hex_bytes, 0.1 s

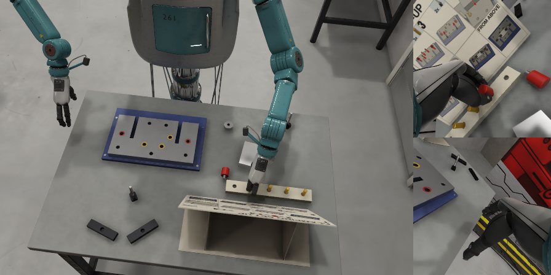R -449 1062 791, 0 100 0, -3 0 -100, 96, tips 15 -12 123, 21 106 124, 4 106 125. L 199 1127 542, 0 100 -1, 29 0 96, 22, tips 15 -27 124, 21 -64 125, 4 -65 125. Base. Camera 1180, 3 84 54, 100 -4 0

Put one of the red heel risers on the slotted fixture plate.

8008008008008008000008008008008008008008008008007FF7F17F3800800800EAA8008008008017F280C800800800800800800
